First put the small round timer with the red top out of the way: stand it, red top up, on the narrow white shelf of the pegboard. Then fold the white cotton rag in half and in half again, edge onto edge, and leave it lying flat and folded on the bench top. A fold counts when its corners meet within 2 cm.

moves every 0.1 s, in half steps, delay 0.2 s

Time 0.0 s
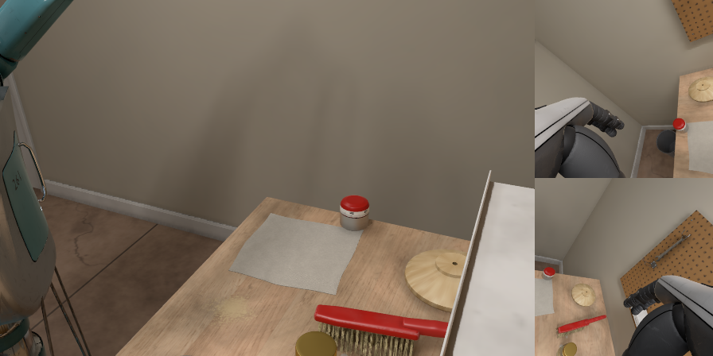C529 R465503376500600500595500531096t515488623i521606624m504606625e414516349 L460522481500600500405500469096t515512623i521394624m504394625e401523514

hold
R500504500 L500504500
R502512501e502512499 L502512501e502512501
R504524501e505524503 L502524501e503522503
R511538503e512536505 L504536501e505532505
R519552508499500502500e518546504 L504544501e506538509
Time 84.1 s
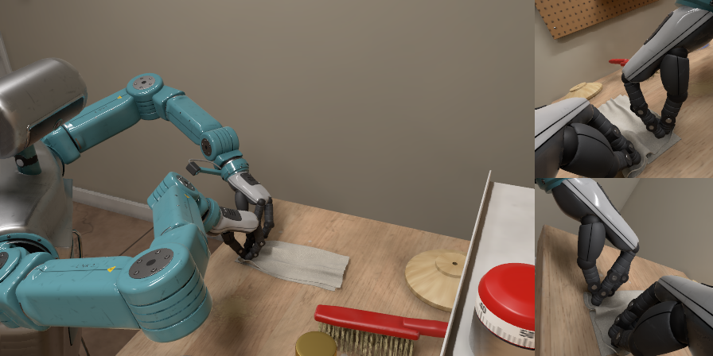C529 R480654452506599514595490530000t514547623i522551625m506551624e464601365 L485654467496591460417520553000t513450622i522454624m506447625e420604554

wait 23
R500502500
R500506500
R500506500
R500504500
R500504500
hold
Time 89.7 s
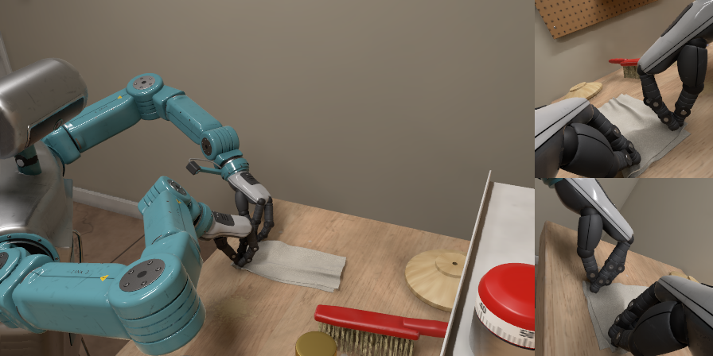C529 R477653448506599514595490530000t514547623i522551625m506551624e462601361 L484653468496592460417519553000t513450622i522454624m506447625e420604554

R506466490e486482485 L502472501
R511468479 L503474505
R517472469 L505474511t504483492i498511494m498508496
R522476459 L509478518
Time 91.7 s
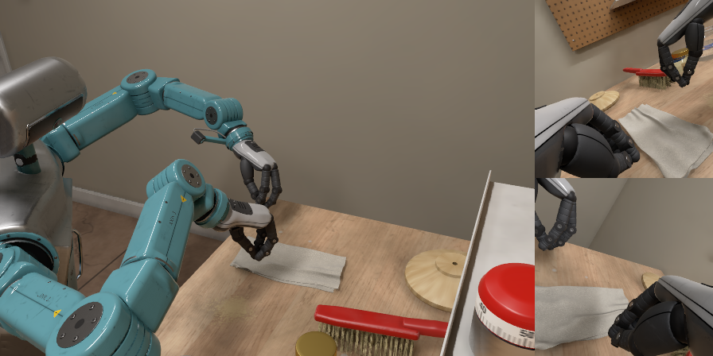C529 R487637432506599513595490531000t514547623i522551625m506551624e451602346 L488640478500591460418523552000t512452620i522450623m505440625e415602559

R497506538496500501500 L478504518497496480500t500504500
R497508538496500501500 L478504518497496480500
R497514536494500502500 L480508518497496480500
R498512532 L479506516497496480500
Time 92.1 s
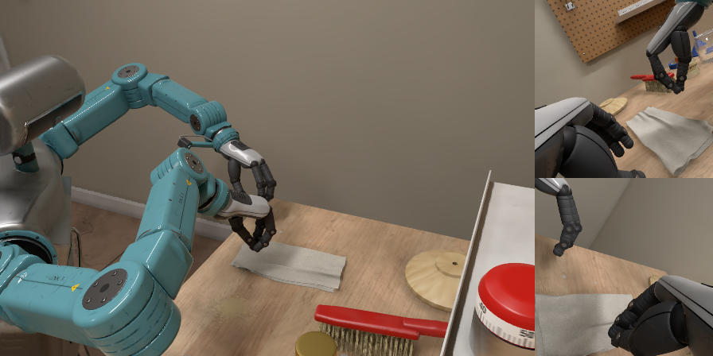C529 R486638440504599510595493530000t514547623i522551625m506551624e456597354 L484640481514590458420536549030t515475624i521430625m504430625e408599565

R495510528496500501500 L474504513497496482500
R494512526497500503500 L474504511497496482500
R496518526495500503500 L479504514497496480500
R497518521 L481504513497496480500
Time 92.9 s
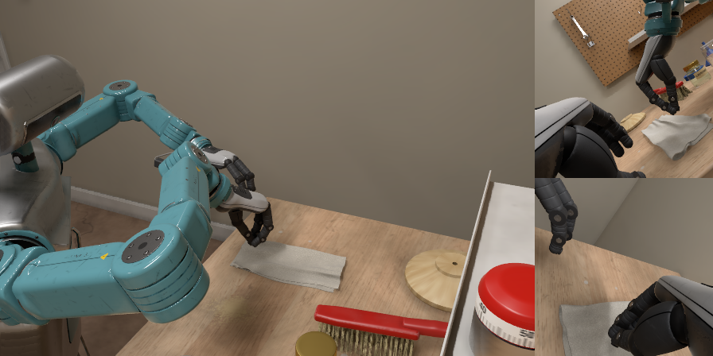C529 R485644451501600504595498531000t514547623i522551625m506551624e463595368 L476642487541580456431559542031t515476624i521430625m504430625e395615577

R499518504496500501500 L477518506496496478500
R501520502 L477520506497496480500
R500524500 L481522505497496482500
R500524500 L482522503498496484500e475552500
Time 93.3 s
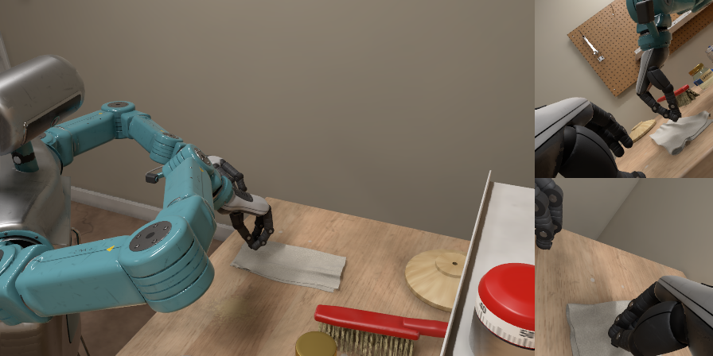C529 R485648453500600501595499531000t514547623i522551625m506551624e464595371 L472644489555571456439570538031t515476624i521430625m504430625e389630579

R501520502 L486518504498496486500
R500516500 L490512503497498490500
R500508500
hold
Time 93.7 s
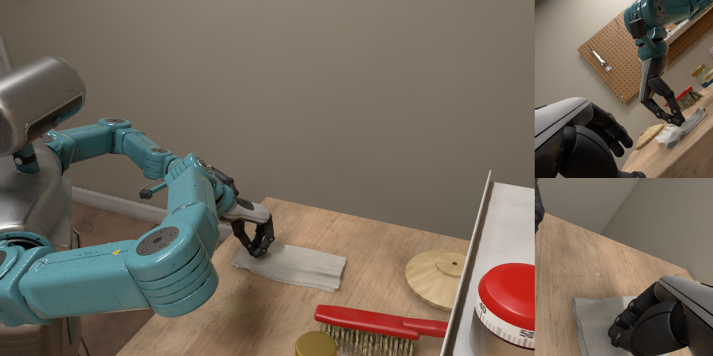C529 R485652453500600500595500531000t514547623i522551625m506551624e466598372 L468648490564563457447577535031t515476624i521430625m504430625e383642579

hold
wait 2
R500502500
R500506500
hold
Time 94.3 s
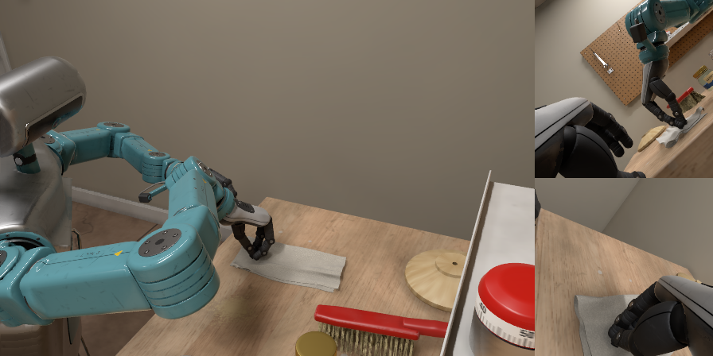C529 R485653453500600501595500531000t514547623i522551625m506551624e466598372 L468649490565562456448579534031t515476624i521430625m504430625e382644579

R500504500
hold
hold
R499504498
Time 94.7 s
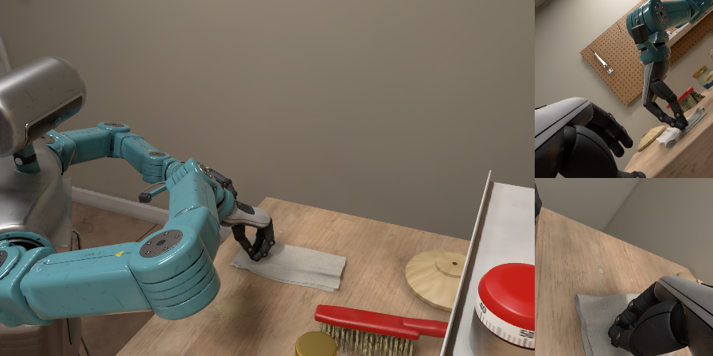C529 R485654453500600501595499531000t514547623i522551625m506551624e466599372 L468649490565562456448579534031t515476624i521430625m504430625e382643579

hold
R494502502
R491502504
R487502507
R487502507
R487502505
R485502506
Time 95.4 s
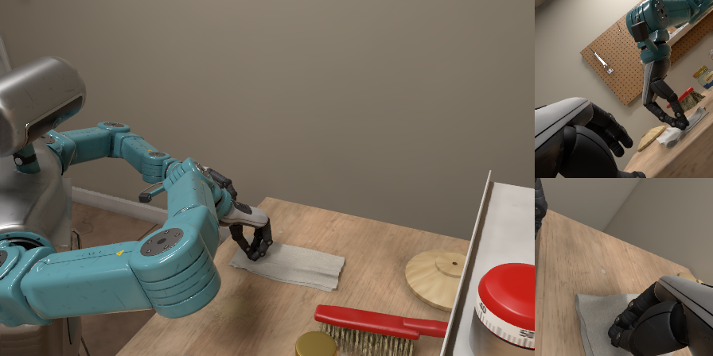C529 R483654454500600501595499530000t514547623i522551625m506551624e466599373 L468649490565562456448579534031t515476624i521430625m504430625e382644579

R486502508
R487502507
R487502505
R487502505
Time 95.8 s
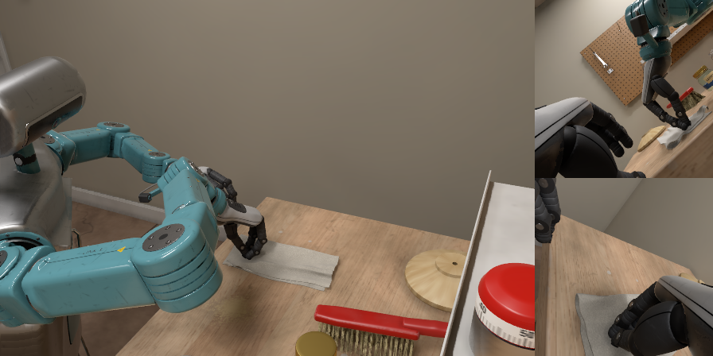C529 R481654455500600501595499531000t514547623i522551625m506551624e467598375 L468649490565562456448579534031t515476624i521430625m504430625e382644579

R487502507
R487502507
hold
hold
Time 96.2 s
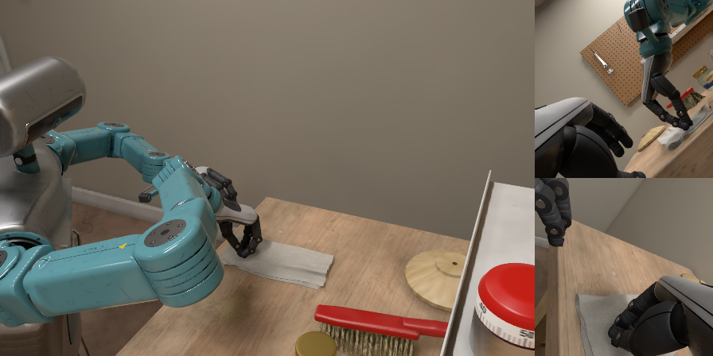C529 R478654457500600501595499531000t514547623i522551625m506551624e467598376 L468649490565562456448579534031t515476624i521430625m504430625e382644579

hold
R496502501
R491502504
R487502505
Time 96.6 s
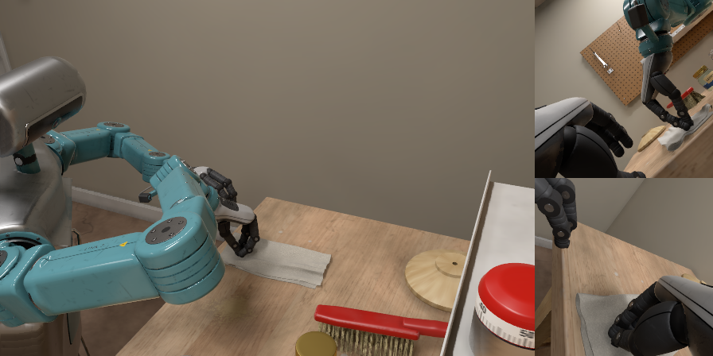C529 R477654457500600501595499531000t514547623i522551625m506551624e467597377 L468649490565562456448579534031t515476624i521430625m504430625e382644579

R487502507
R487502507
R486502508
R485502506
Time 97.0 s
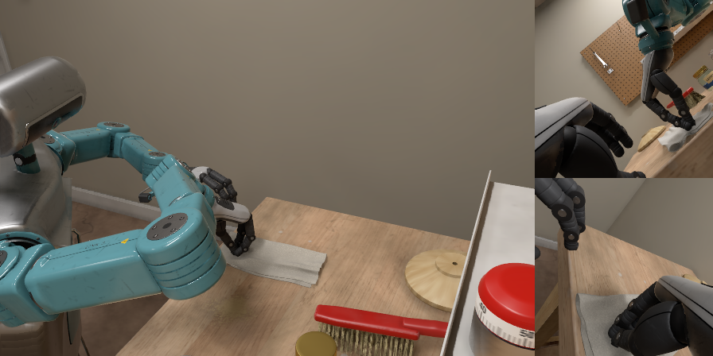C529 R475654458500600501595499531000t514547623i522551625m506551624e467597379 L468649490565562456448579534031t515476624i521430625m504430625e382644579

R487502505
R487502507
R486502508
R486502508
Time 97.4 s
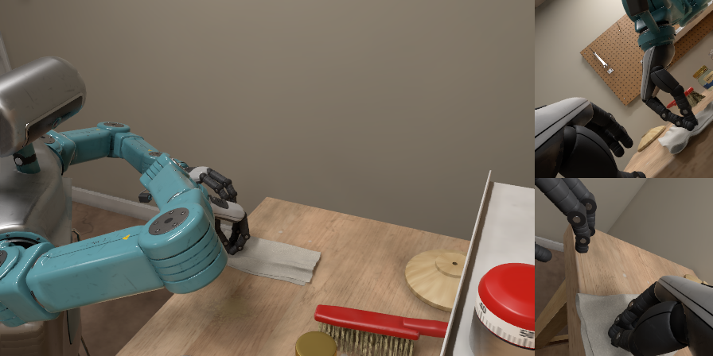C529 R472654460500600501595499530000t514547623i522551625m506551624e468596381 L468649490565562456448579534031t515476624i521430625m504430625e382644579

R487502507
R487502505
R487502505
R489502505
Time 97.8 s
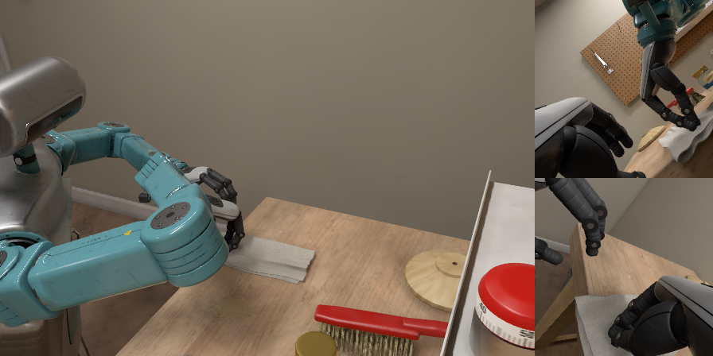C529 R469654461500600501595499531000t514547623i522551625m506551624e468596384 L468649490565562456448579534031t515476624i521430625m504430625e382644579

hold
hold
hold
R499490502 Lt500506500i500495500m500495500
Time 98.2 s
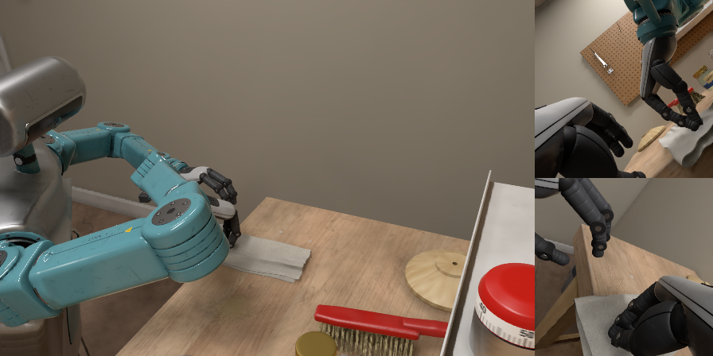C529 R468654462500600501595499530000t514547623i522551625m506551624e468595385 L468649490565562456448579534031t515476624i521430625m504430625e382644579

R499478502
R500466500
R503462495
R507464486
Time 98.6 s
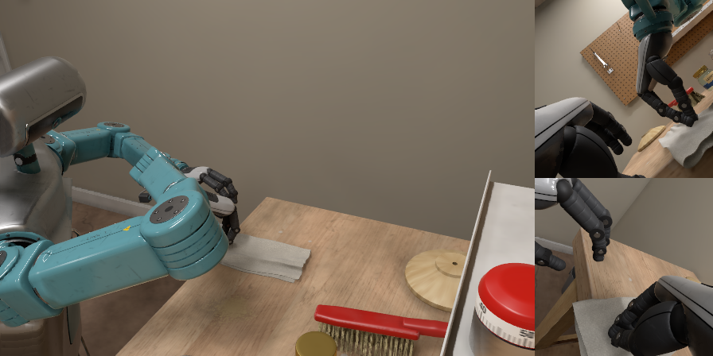C529 R467651462500600500595500531000t514547623i522551625m506551624e468594385 L468649490565562456448579534040t515481624i521425625m504426625e382644579

R507472471498500501500
R511474454 L498502494
R515476440 L497502490502498499500
R518476427e474506416 L496502485502496499500
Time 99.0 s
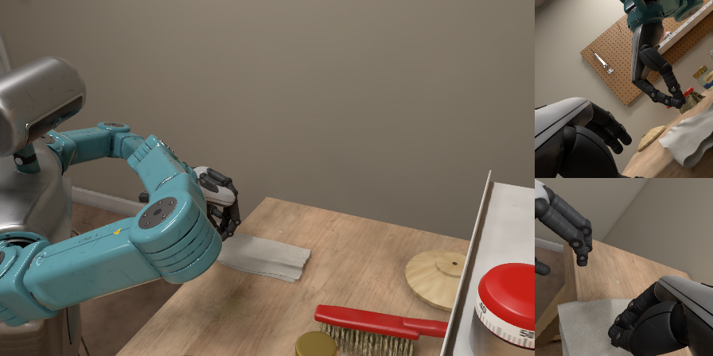C529 R468644458500600500595500531000t514547623i522551625m506551624e466592381 L468649490565562456448579534042t515482624i521425625m504425625e382644579

R517476421 L495502481500496500500
R514480420 L492502477500496500500
R514486420 L491504475499496498500
R513490424499500502500 L491506475499494498500
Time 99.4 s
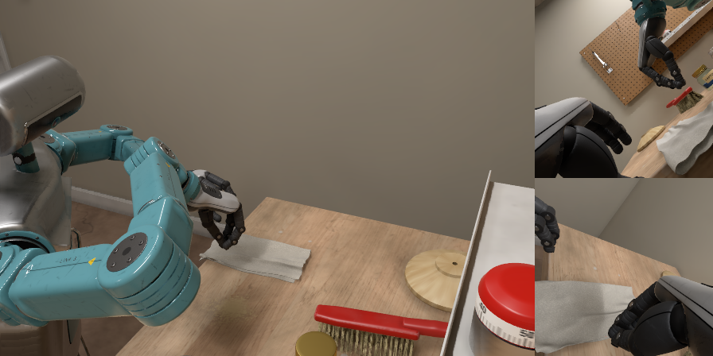C529 R472639442500600500595500531000t514547623i522551625m506551624e461593364 L467649487566562458448579533042t515482624i521425625m504425625e384645578

R512490435 L491506475
R508492450 L491508475500496500500
R505496465 L492508477
R505498480 L488510476
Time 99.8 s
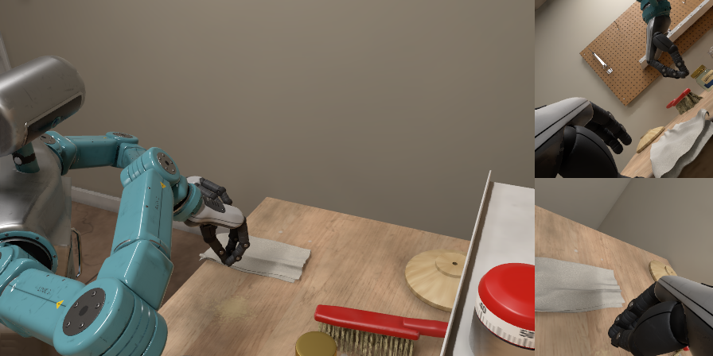C529 R474637427499600500595501531000t514547623i522551625m506551624e452600348 L465650481568561460447579531042t515482624i521425625m504425625e387650574

R504498491 L488512478e515516488
Re495496497 L488514478
L491514480
L491514480
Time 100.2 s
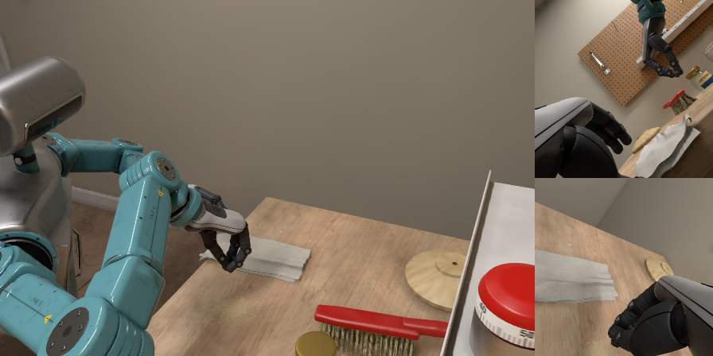C529 R475636423499600500595501531000t514547623i522551625m506551624e449602343 L463653477569561461447579531042t515482624i521425625m504425625e390654571

L491514482
L493514481
L493512481
L496510478
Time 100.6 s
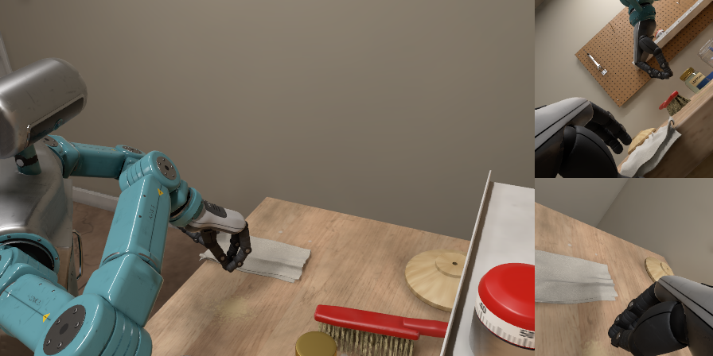C529 R475636423499600500595501531000t514547623i522551625m506551624e449601343 L461656472569561461447579531042t515482624i521425625m504425625e392658569

L501510479
L509506479
L514504482e518502483
L511502485
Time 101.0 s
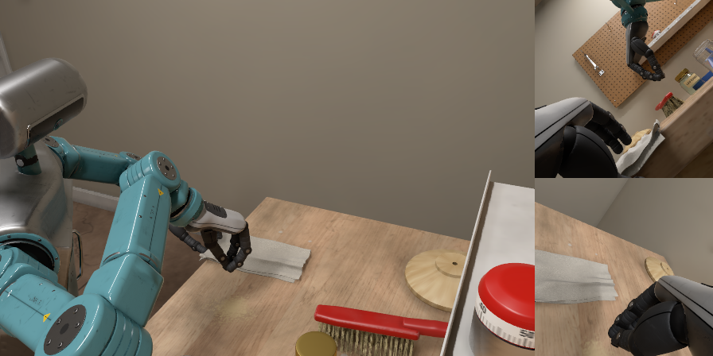C529 R475636423499600500595501531000t514547623i522551625m506551624e449601343 L460658468569561461447579531042t515482624i521425625m504425625e395662565

L508502490
hold
hold
hold
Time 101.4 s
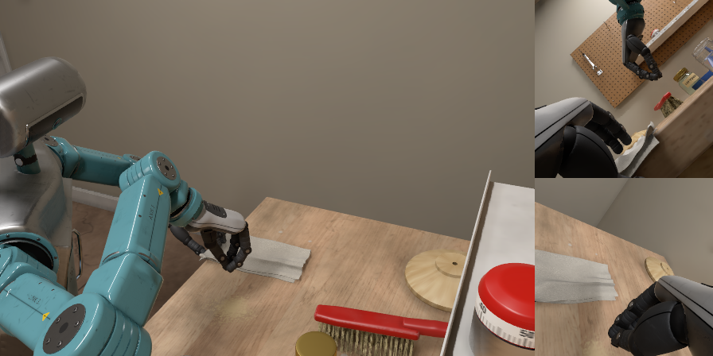C529 R475636423499600500595501531000t514547623i522551625m506551624e449601343 L463658465569561461447579531042t515482624i521425625m504425625e398663562

hold
L503498497
L509496494
L511496493
L509496496
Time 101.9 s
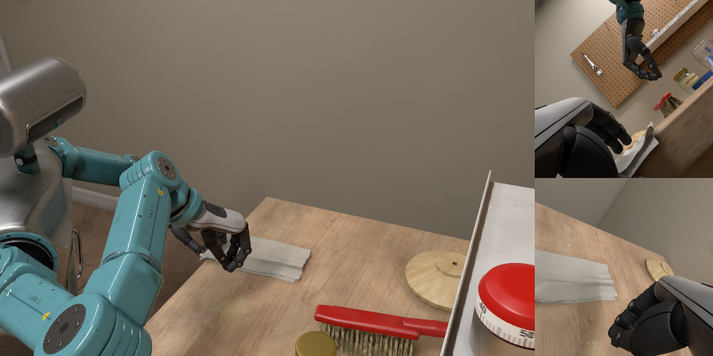C529 R475636423499600500595501531000t514547623i522551625m506551624e449601343 L463658465569561461447579531042t515482624i521425625m504425625e398663561

L507494496
L504490499
L500488500
L498488501
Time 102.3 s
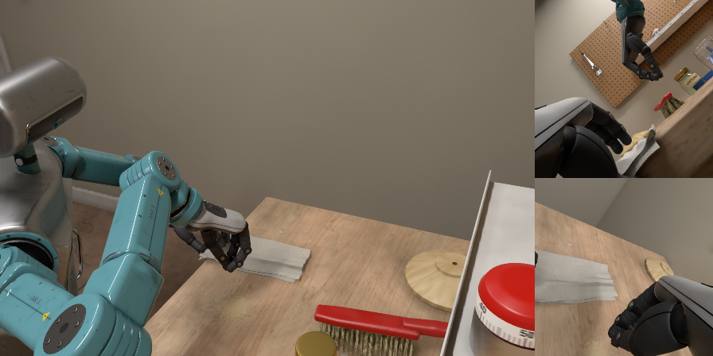C529 R475636423499600500595501531000t514547623i522551625m506551624e449601343 L465657464569561461447579531042t515482624i521425625m504425625e400662560

L500488500
L502490501
L502490499
L500490500
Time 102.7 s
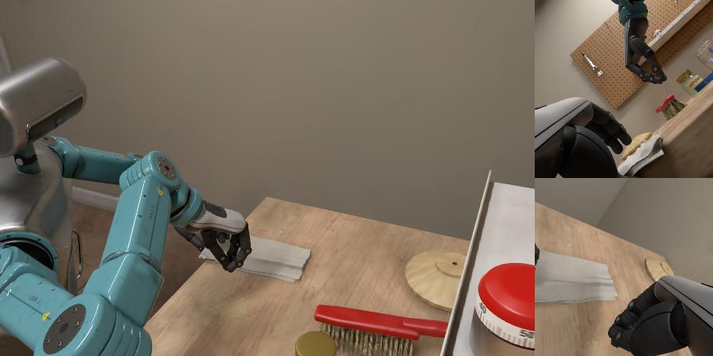C529 R475636423499600500595501531000t514547623i522551625m506551624e449601343 L465654464569561461447579531042t515482624i521425625m504425625e401661560

L500488500
L502488499
L502492499
L500496500
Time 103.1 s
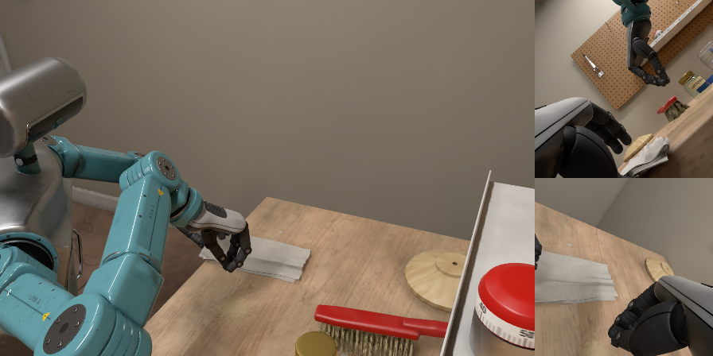C529 R475636423499600500595501531000t514547623i522551625m506551624e449601343 L465652464569561461447579531042t515482624i521425625m504425625e402660560

hold
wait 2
Lt500495500i500504500m500505500
hold
Lt500495500i500504500m500505500
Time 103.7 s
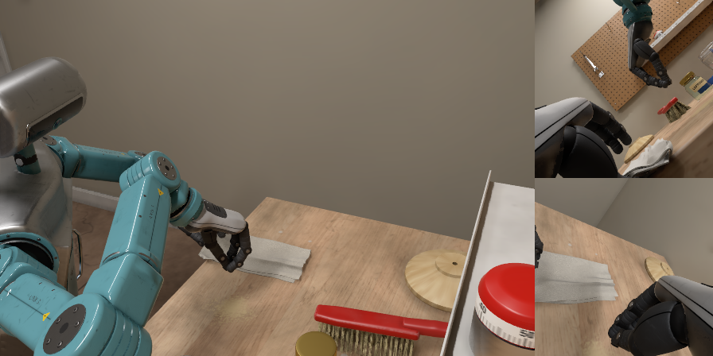C529 R475636423499600500595501531000t514547623i522551625m506551624e449601343 L465651464569561461447579531042t515482624i521425625m504425625e403659560

Lt500496500i500504500m500505500
Lt500497500i500504500m500505500
Lt500497500i500504500m500505500
Lt500496500i500504500m500505500
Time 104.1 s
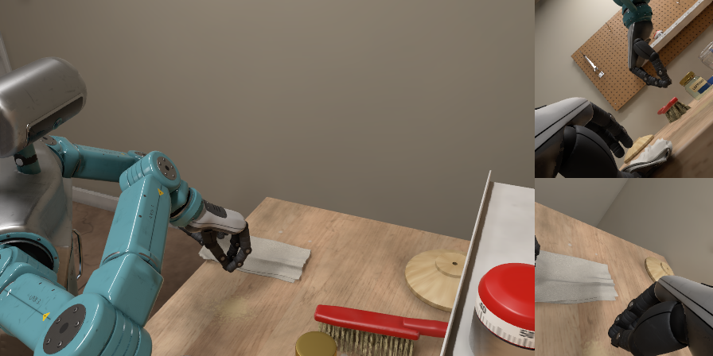C529 R475636423499600500595501531000t514547623i522551625m506551624e449601343 L465651464569561461447579531029t515476624i521430625m504432625e403659560

Li500504500m500505500
Lt500496500i500504500m500505500
Lt500496500i500504500m500506500
Lt500496500i500504500m500506500
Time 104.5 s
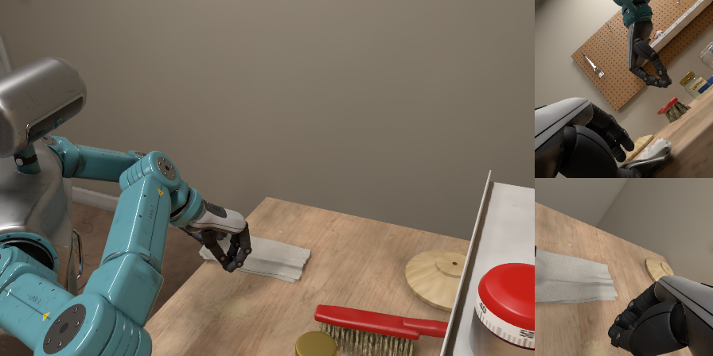C529 R475636423499600500595501531000t514547623i522551625m506551624e449601343 L465651464569561461447579531020t516472624i521435625m504438626e403659560

Lt500496500i500504500m500506500
Lt499496500i500504500m500506499
Lt499496500i500504500m500506499
Lt500496500i500504500m500505500
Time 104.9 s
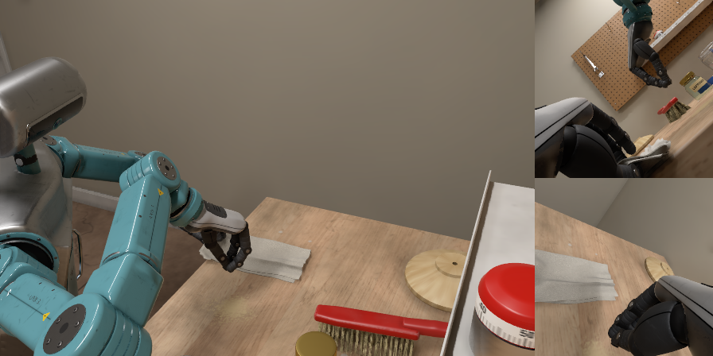C529 R475636423499600500595501531000t514547623i522551625m506551624e449601343 L465651464569561461447579531009t516467624i521440625m504446626e403659560

Lt500496500i500504500m500505500
Lt500495500i500505500
Lt500495500i500505500
Lt500495500i500505500
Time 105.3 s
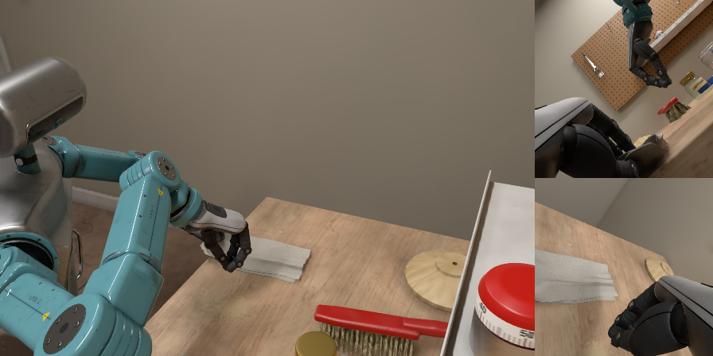C529 R475636423499600500595501531000t514547623i522551625m506551624e449601343 L465651464569561461447579531000t515463624i521445625m504452625e403659560

Lt500493499i500505499
Lt500492499i500506498
Lt500492497m501503498
Lt501484494i499511496m501506497
Lt503473488i497519492m501511495
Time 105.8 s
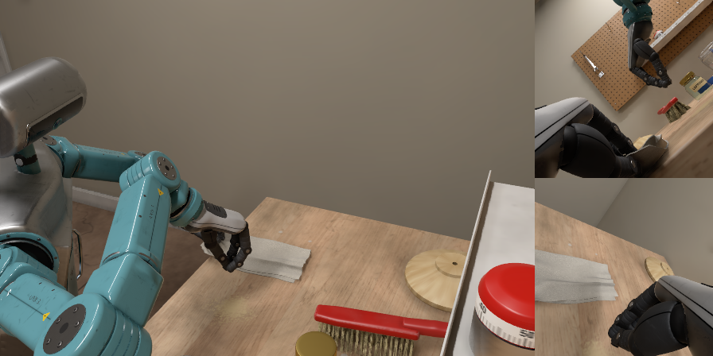C529 R475636423499600500595501531000t514547623i522551625m506551624e449601343 L465651464569561461447579531000t515461626i522448626m503451626e403659560

Lt505461480i496526487m502515492
Lt505461479i496526486
Lt504461479i495526486m503512492
hold
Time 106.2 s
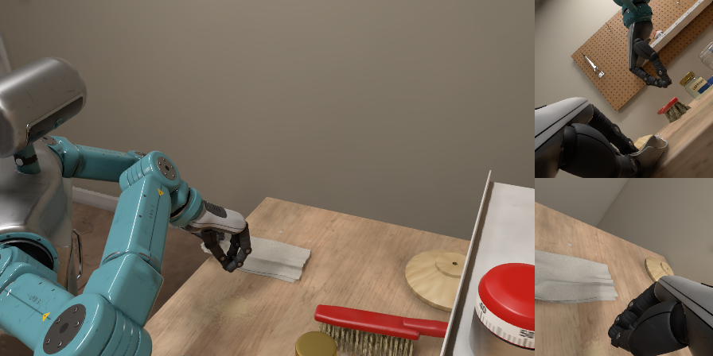C529 R475636423499600500595501531000t514547623i522551625m506551624e449601343 L465651464569561461447579531000t516460625i522450626m502453626e403659560

hold
Lm502513492
hold
hold
hold
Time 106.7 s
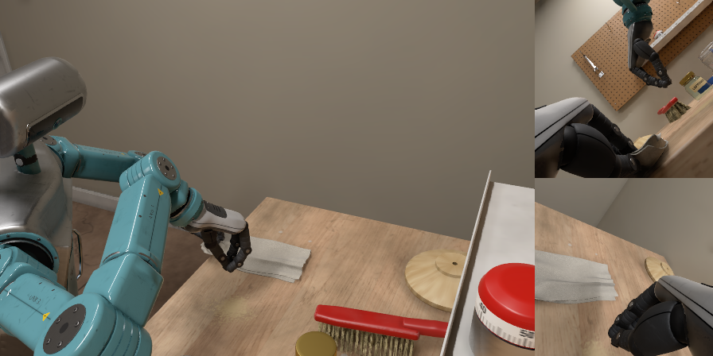C529 R475636423499600500595501531000t514547623i522551625m506551624e449601343 L465651464569561461447579531000t516460625i522449626m503453626e403659560

hold
hold
hold
hold
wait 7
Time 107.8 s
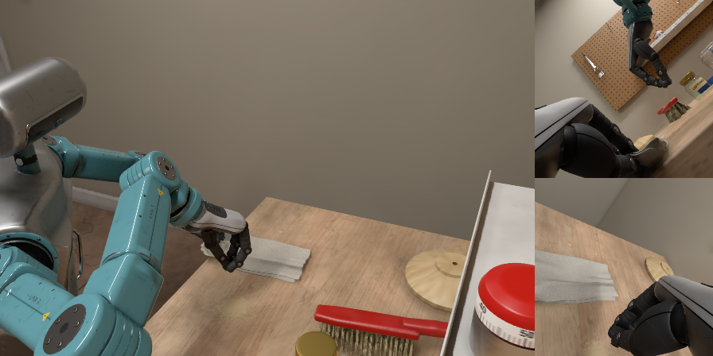C529 R475636423499600500595501531000t514547623i522551625m506551624e449601343 L465651464569561461447579531000t515459625i522449626m503453626e403659560

hold
hold
hold
hold
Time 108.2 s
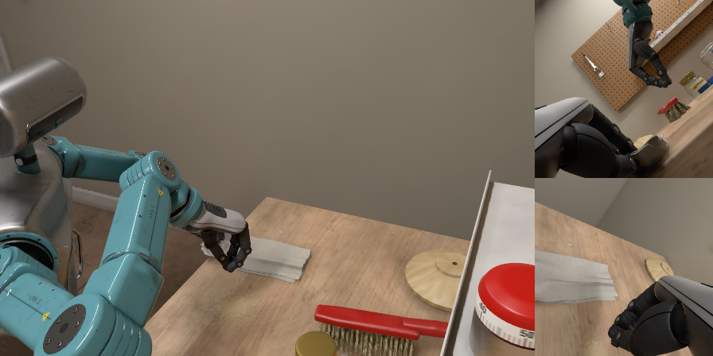C529 R475636423499600500595501531000t514547623i522551625m506551624e449601343 L465651464569561461447579531000t516459625i522449626m503453626e403659560

hold
hold
hold
hold
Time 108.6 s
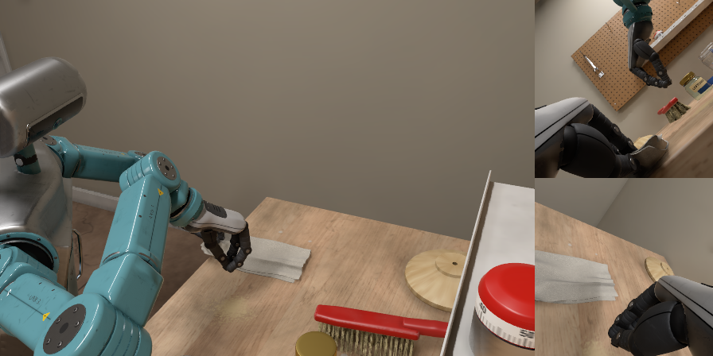C529 R475636423499600500595501531000t514547623i522551625m506551624e449601343 L465651464569561461447579531000t515459625i522449626m503452626e403659560

hold
hold
hold
hold
hold
